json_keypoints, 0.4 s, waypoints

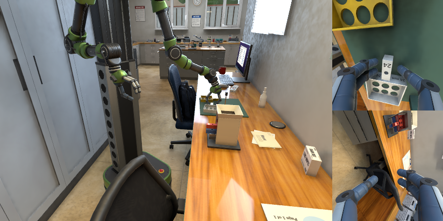R 301 -193 293, 74 16 -66, 63 18 75, 42, tips 0 -30 145, 12 29 147, -12 29 147. L 349 534 30, -5 -22 -97, 90 41 -14, 41, tips 0 30 145, 12 -29 146, -12 -29 146. Base. Camera 1010 -728 600, -62 67 -41, 74 67 -1
{"right": {"points": [212.2, -211.8, 372.0, 280.8, -198.3, 269.6, 320.2, -187.0, 316.4], "thumb": [0.0, -30.3, 145.2], "index": [11.5, 29.0, 146.7], "middle": [-11.5, 29.0, 146.7]}, "left": {"points": [355.1, 559.8, 147.0, 376.7, 546.1, 25.8, 321.4, 521.1, 34.3], "thumb": [0.0, 29.6, 144.7], "index": [11.5, -28.7, 146.4], "middle": [-11.5, -28.8, 146.1]}, "base": [0.0, 0.0, 0.000]}

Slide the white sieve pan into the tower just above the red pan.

{"right": {"points": [212.2, -212.0, 371.9, 280.8, -198.5, 269.5, 320.3, -187.2, 316.5], "thumb": [0.0, -30.0, 145.8], "index": [11.5, 28.9, 146.9], "middle": [-11.5, 28.9, 146.9]}, "left": {"points": [355.2, 559.9, 146.9, 371.9, 544.2, 26.4, 326.3, 523.4, 33.4], "thumb": [0.0, 24.6, 144.7], "index": [11.5, -20.6, 146.4], "middle": [-11.5, -22.4, 146.1]}, "base": [-0.2, 0.2, 0.000]}
